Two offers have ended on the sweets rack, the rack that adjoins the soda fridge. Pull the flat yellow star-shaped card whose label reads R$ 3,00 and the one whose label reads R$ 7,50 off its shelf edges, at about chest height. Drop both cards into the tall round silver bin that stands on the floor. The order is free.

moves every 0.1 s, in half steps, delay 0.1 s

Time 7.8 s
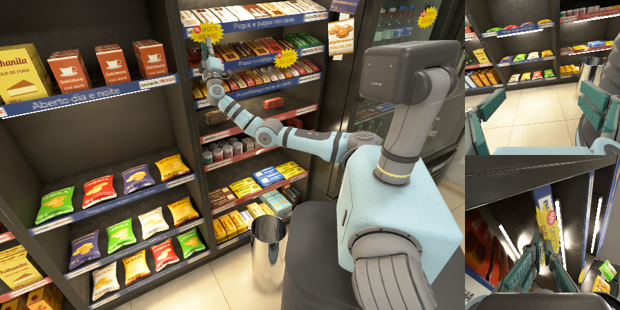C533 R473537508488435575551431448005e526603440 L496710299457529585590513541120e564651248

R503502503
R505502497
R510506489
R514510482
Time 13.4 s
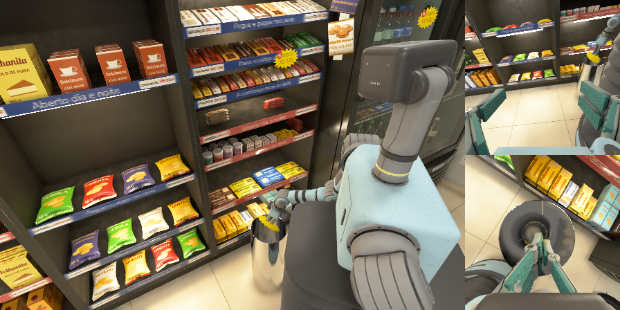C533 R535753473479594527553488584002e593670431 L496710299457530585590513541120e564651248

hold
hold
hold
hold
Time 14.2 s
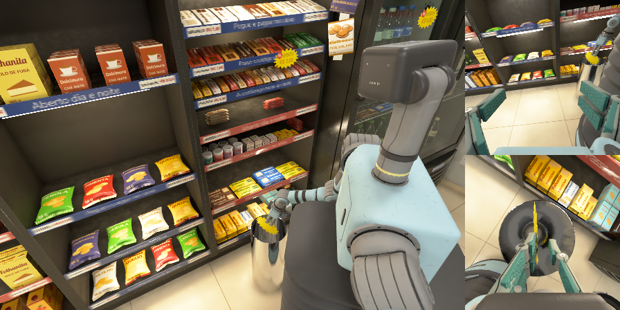C533 R535753473479594527553488584022e593670431 L496710299457530585590513541120e564651248

R492514487494498504505
R485528474489496507500
R480536464488494511500
R474538456488494511497
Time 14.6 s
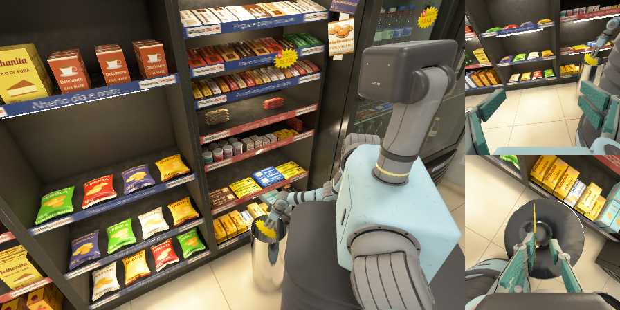C533 R532758468474594521551495586027e590671429 L496710299457530585590513541120e564651248

R466528441491496508500
R463514431
R465506438
R474504456
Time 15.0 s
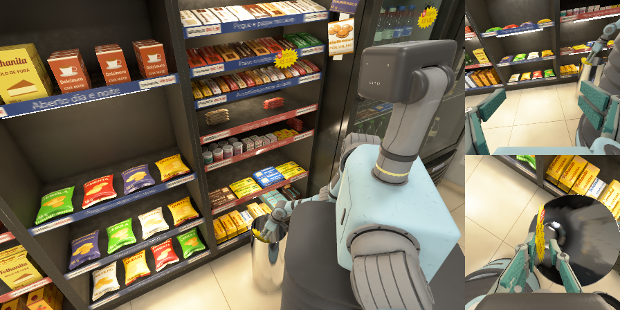C533 R525762456470594517550500587024e585673422 L496710299457530585590513541120e564651248

R485504474
R494508487
R499516497
R501522498
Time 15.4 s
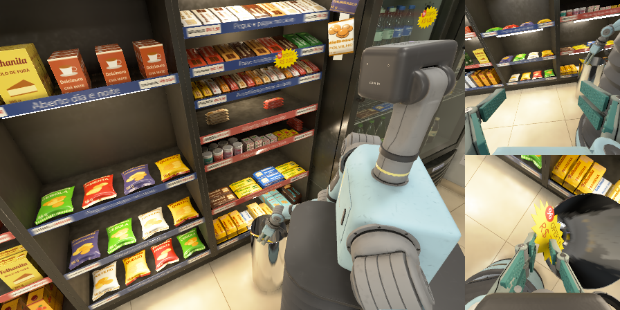C533 R523764452470594517550500587024e582673420 L496710299457530585590513541120e564651248

R500530500
R500534500
R500522500
R500502500
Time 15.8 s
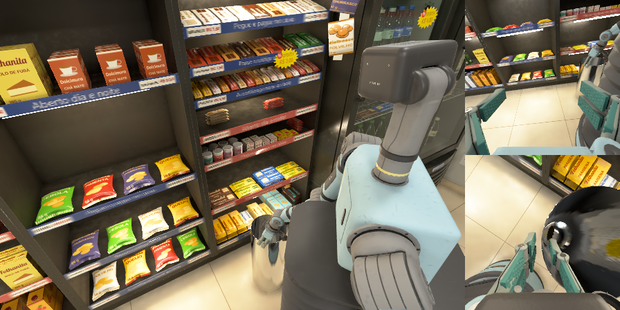C533 R523770452470594517550501587024e574671422 L496710299457530585590513541120e564651248

R502470501
R504442506
R514428521
R520436536
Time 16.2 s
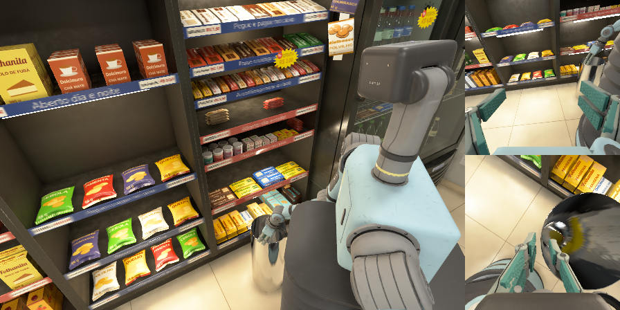C533 R524760454471594517550500587024e586673421 L496710299457529585590513541120e564651248

R514462528
hold
hold
hold
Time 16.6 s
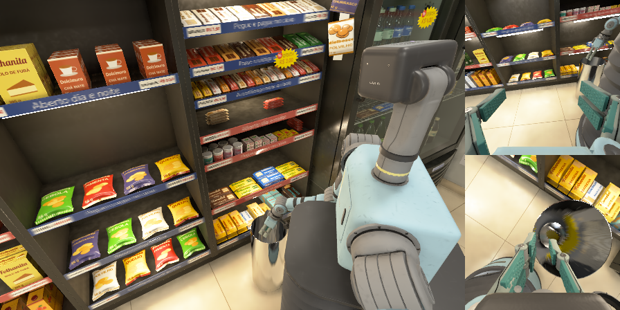C533 R526755457470594517550501587024e590672424 L496710299457530585590513541120e564651248

R500498500
R500490500e503492499 L500490500e500492500
R500478500e500478500 L500476500e500478500
R500462500e500464500 L500462500e500462500
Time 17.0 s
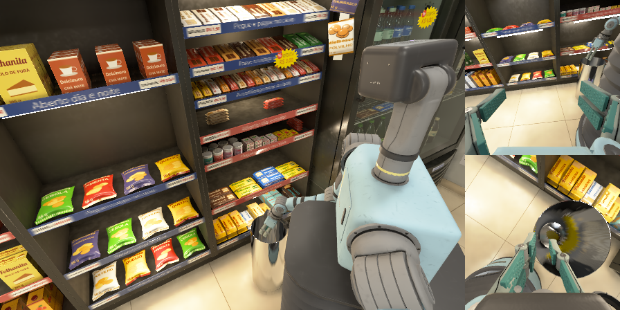C533 R526753457470594517550500587024e591671424 L496708299457529585590513541120e564649248

R500450500e504456499 L500452500e501452496
R502448501e506456500 L500448500e502450494
R502454501e504458501 L502452501e501452496
R500458500e500458500 L502458501e500458500
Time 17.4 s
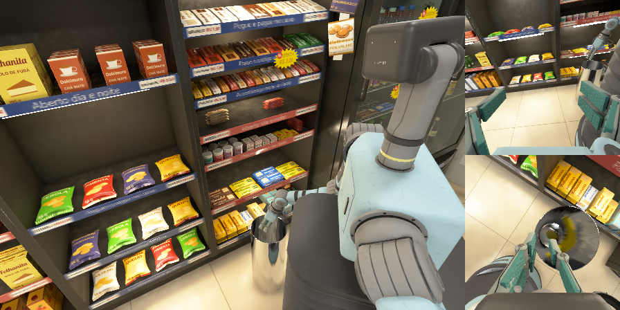C533 R526742457470594517550500587024e592662424 L496697299457530585590513541120e564639247

R500462500e498458499 L500462500e499462504
R500462500e498460499 L500462500e499462504
R500458500e500458500 L500458500e500458500
R500460500e498458499 L500460500e499460502
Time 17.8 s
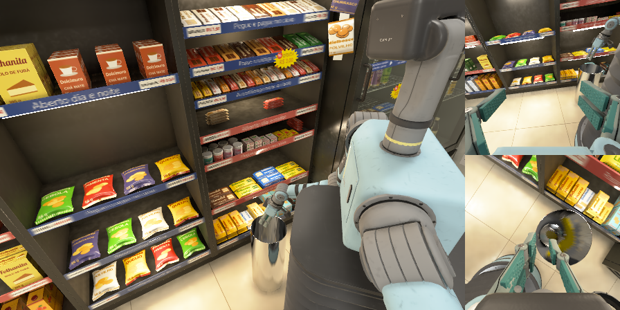C533 R526733457470594517550500587024e592653424 L496689299457530585590513541120e564630247

R500466500e494458498 L500466500e500466506
R500480500e492468498 L500480500e499478510
hold
L500500500
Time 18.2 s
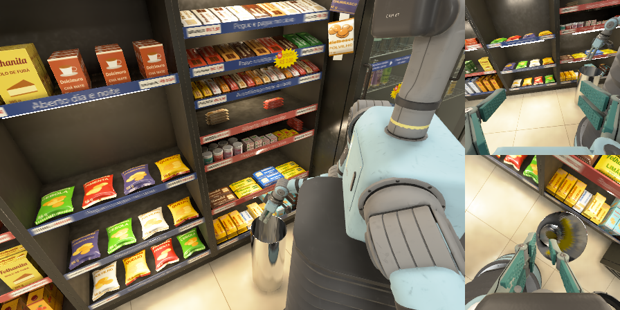C533 R526729457470594517550501587024e590646424 L496684299457529585590513541120e564625249

hold
hold
R500498500
R501490509504502499505
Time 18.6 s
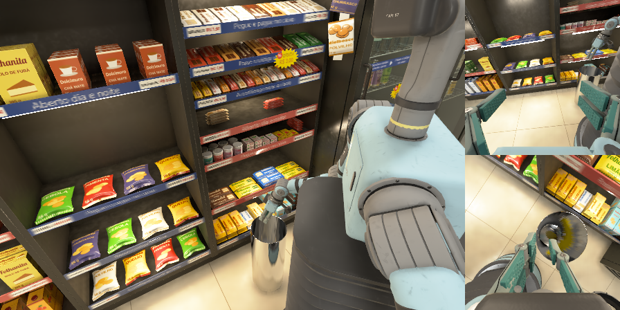C533 R526729457470594517550500587024e591646424 L496684299457530585590513541120e564625248

R503474524513502500500
R505456544523502499507
R511444558532504498500
R514432568538506500504
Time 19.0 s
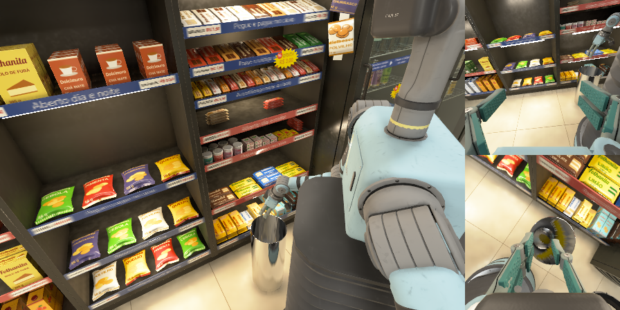C533 R527720466472591531552487585033e595646425 L496684299457529585590513541120e564625248

R513428569538508500500
R513426569540508498504
R515426566540508498500
R515424564540508500505
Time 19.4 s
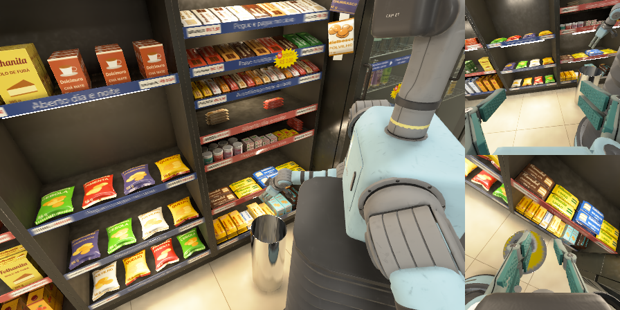C533 R530704480474579556555465575042e600645427 L496684299457529585590513541120e564625248

R518424562540508500500
R518422561542508499500
R519420559542510499500
R520420557540510500500
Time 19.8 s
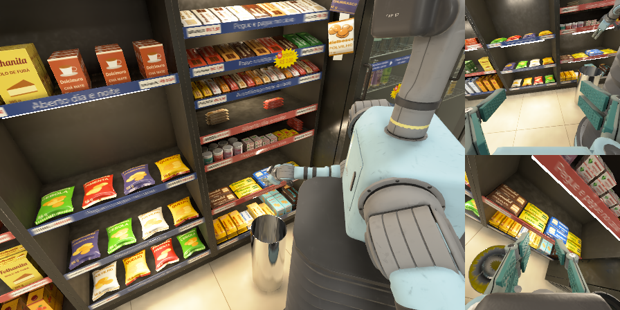C533 R534688492478560577559446560047e603643429 L496684299457529585590513541120e564625248

R522416555542508501500
R521416551542508501500
R522416549540510500500
R523416547540510500500
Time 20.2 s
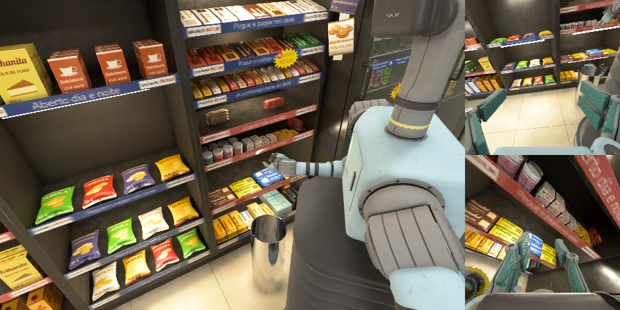C533 R539671503482537591562433539047e606641433 L496684299457529585590513541120e564625248

R525414546542510499500
R526412544542510499500
R524412543540510500500
R524414541540508500500
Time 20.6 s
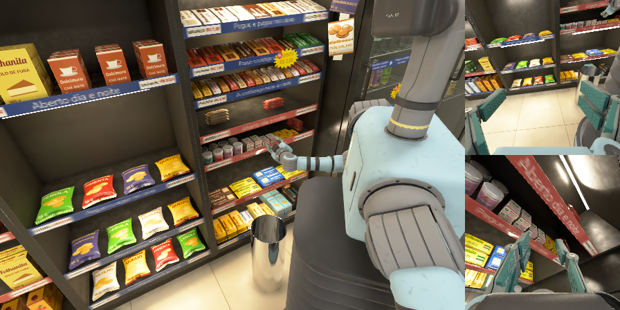C533 R544652513488510599564425515047e608638439 L496684299457529585590513541120e564625248

R525414540540508500500
R524412537540510500500
R524410537540510500500
R523408539540508498500
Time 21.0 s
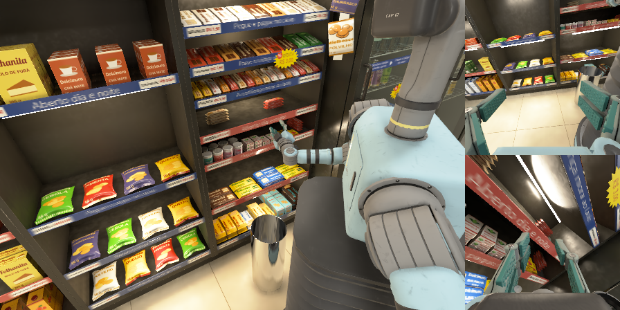C533 R549634521493482598564424491047e609633446 L496684299457529585590513541120e564625248

R525408540540508498500
R523406539542510501500
R523404539542510501500
R523404539538508500500
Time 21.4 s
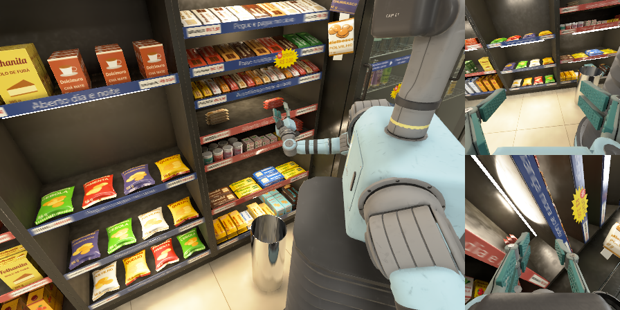C533 R553614530498454589563430466047e607626454 L496684299457529585590513541120e564625248

R523400539538508500500
R521404538534508498500
R518418535528506498500
R516434528521504498500
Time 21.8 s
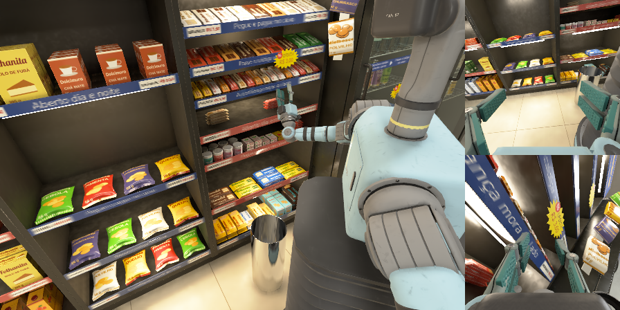C533 R558594538501434575560440447047e605617462 L496684299457529585590513541120e564625248

R512452521515504499500
R508470513509504499500
R503486505
hold
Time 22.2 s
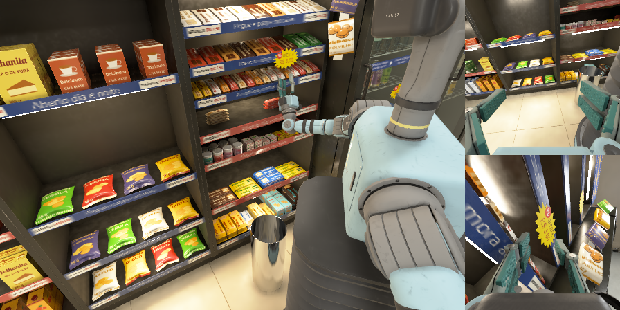C533 R560587541502428570559444441047e604614464 L496684299457530585590513541120e564625248

hold
hold
R501486523
R500470544
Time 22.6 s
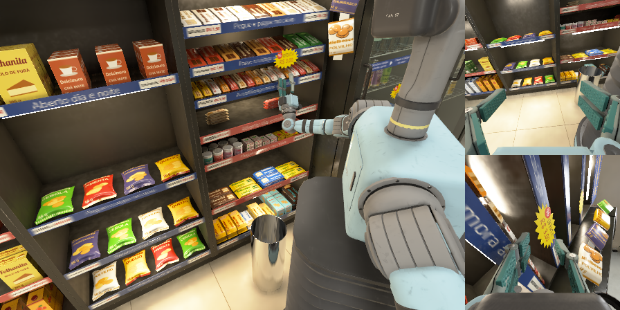C533 R560586543502428570558444441047e603614465 L496684299457529585590513541120e564625248

R500458552
R499456548500498500500
R500464538
R502474526
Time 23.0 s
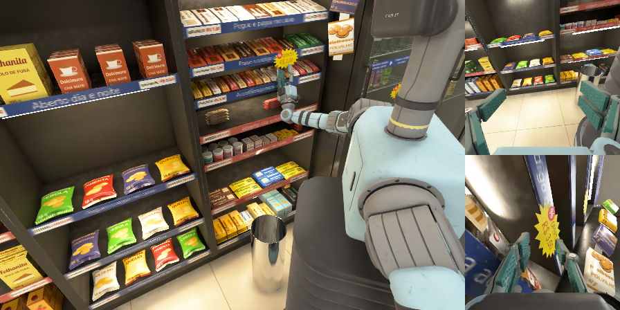C533 R560578553502428569559445441047e597611468 L496684299457530585590513541120e564625248

R501484515
R499492508
R499496504
hold
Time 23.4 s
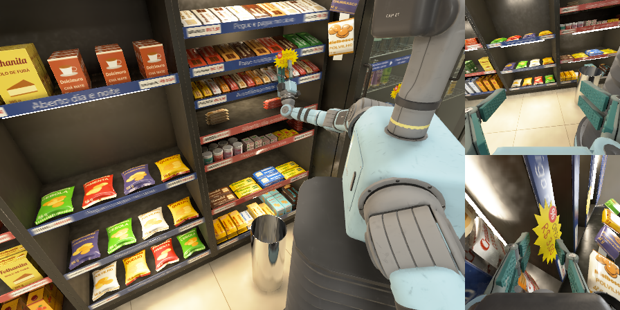C533 R560575555502428569559445441047e596609468 L496684299457529585590513541120e564625248

hold
R500500500499500502460
R500500500500500500460
R500500500500500500460
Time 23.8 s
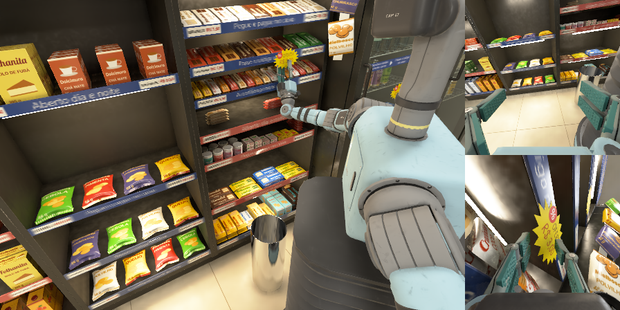C533 R560575555502428570559445441033e596609468 L496684299457530585590513541120e564625248

R500500500500500500467
hold
hold
R495502515
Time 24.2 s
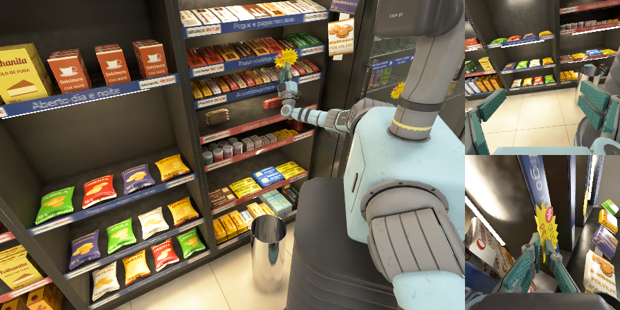C533 R561575553503427568558445439007e596610468 L496684299457529585590513541120e564625248

R496502511
R499502508
R501502503
R505502497
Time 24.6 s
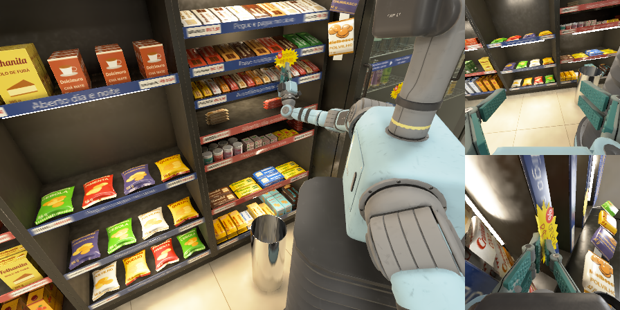C533 R561575553503428569557444439006e598609468 L496684299457529585590513541120e564625248

R508506488
R509508484
R515512473
R519516462
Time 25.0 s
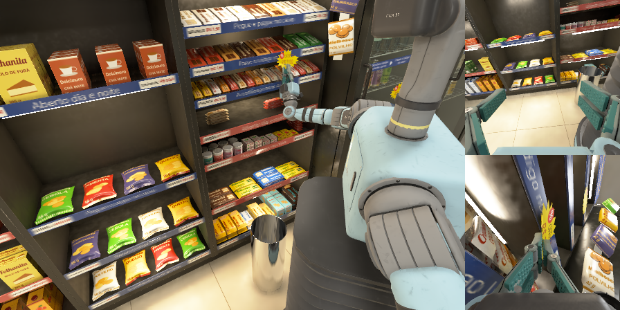C533 R563577549502429570559444442000e605606468 L496684299457530585590513541120e564625248

R524520453
R526520452
R518512470
R507502490
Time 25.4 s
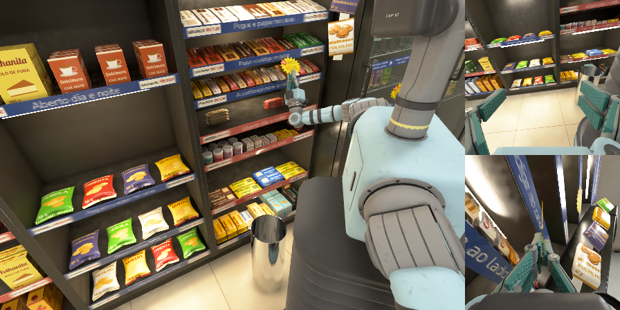C533 R567581540501429570559444442000e612600469 L496684299457529585590513541120e564625248

hold
hold
R497524484494500498500
R495552465489500496500
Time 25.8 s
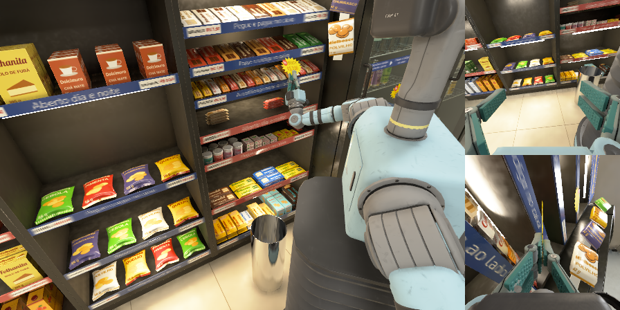C533 R567583539502430571559443442000e613601468 L496684299457530585590513541120e564625248

R492576453481500494500
R491590449476500490500
R489600448472500489500
R486598453468498488500
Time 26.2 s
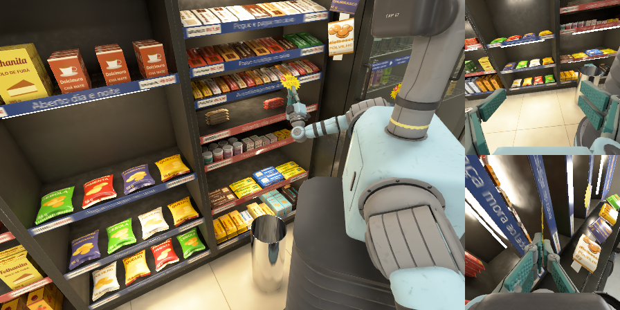C533 R565602528499443582555431453000e617610462 L496684299457530585590513541120e564625248

R482600457464496486500
R483596461464494486500
R481594467463492486500
R478590470463492486500
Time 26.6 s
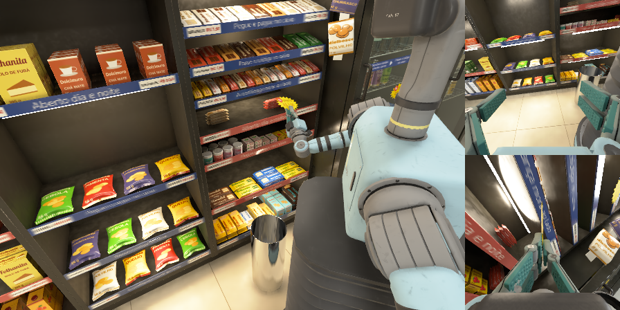C533 R561622520492466594549417474000e620620453 L496684299457530585590513541120e564625248

R478592472463492484500
R477590474463492484500
R475590473461492485500
R473592474461490485500
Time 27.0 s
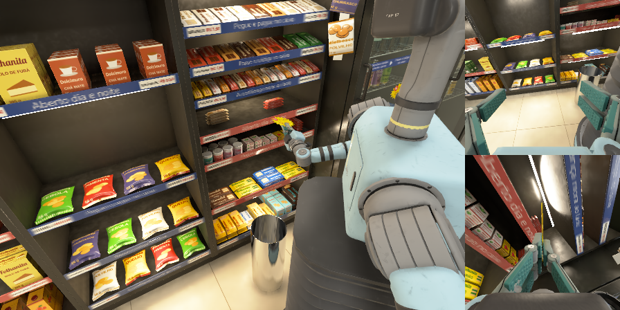C533 R556641514486493599540408499000e621628445 L496684299457530585590513541120e564625248

R473592474463490486500
R473594474461490485500
R473594472461490485500
R476592471461488485500
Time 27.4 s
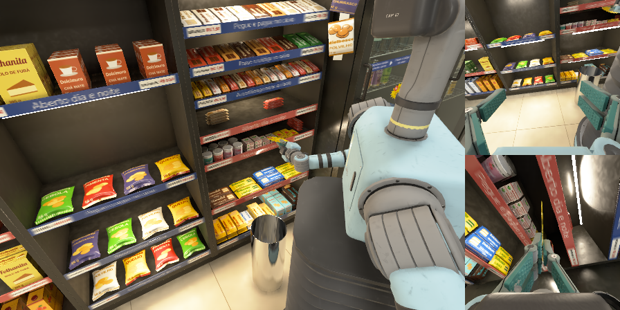C533 R550660509481520596530408525000e618633440 L496684299457530585590513541120e564625248

R476596469461488485500
R474596469461490485500
R476594465460490487500
R478592464460490487500
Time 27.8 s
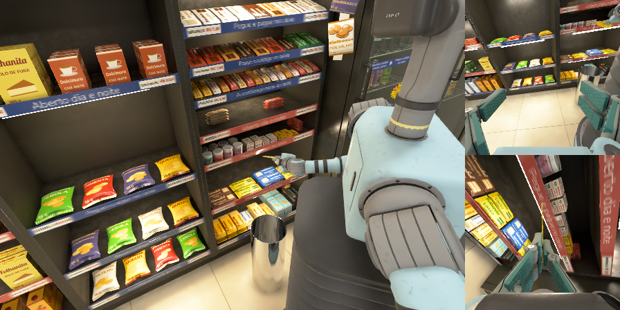C533 R545681502478546586519416550000e613638435 L496684299457530585590513541120e564625248

R481592462460488487500
R481590460460488487500
R482590457458488487500
R483588455460490487500
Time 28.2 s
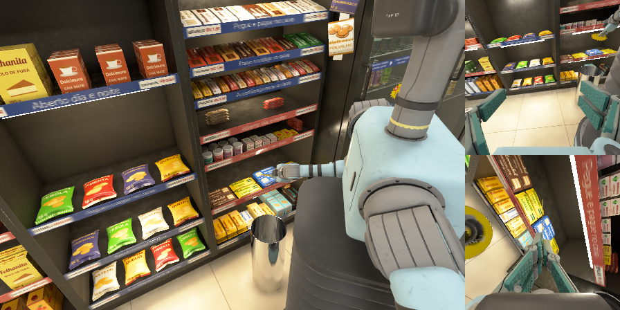C533 R541700494478569569507431572000e606641433 L496684299457530585590513541120e564625248

R484588451459490489500
R485586447459488489500
R488582446461488490500
R491582444461488490500
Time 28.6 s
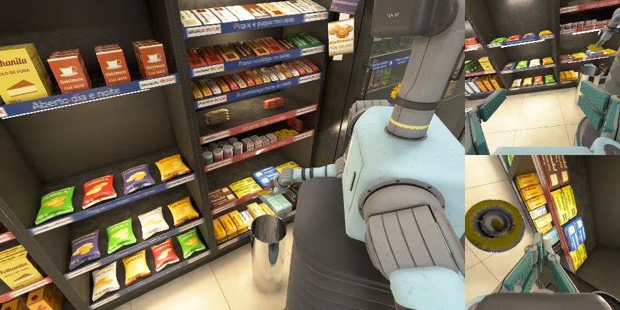C533 R538719483480587546496453588000e597643431 L496684299457530585590513541120e564625248

R491572449465490491500
R494560454469492492500
R497544463475494494500
R498532472482496496500
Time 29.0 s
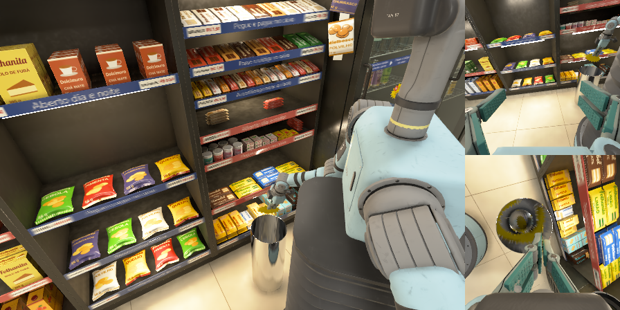C533 R536732474483596524488474596000e587644431 L496684299457530585590513541120e564625248

R499516485490498499500
hold
hold
hold
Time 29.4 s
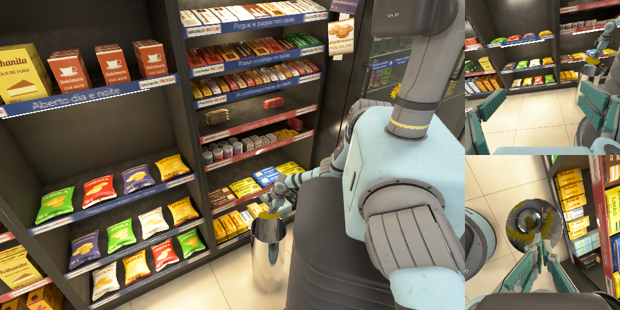C533 R536734472484597520487478597000e585643432 L496684299457530585590513541120e564625248

hold
R500510500e500510500 L500508500e500510500
R500526500e500526500 L500526500e500526500
R500540500e500540500 L500542500e499542502
R500550500e494544500 L500550500e499550504
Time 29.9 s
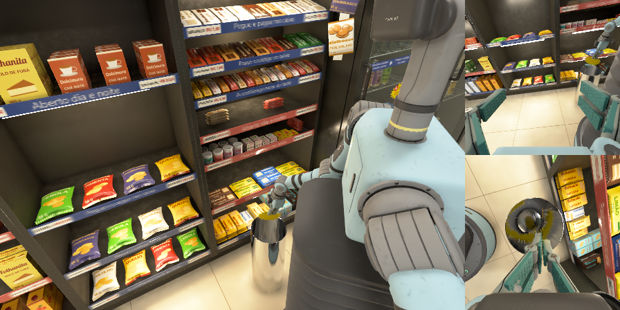C533 R536738472484597520487478597000e584648432 L496688299457529585590513541120e564630249

R500552500e492544499 L500550500e498550506
R500548500e494544500 L500548500e499546504
R500540500e503542499 L500540500e501540498
R500528500e513544500 L500530500e501532490
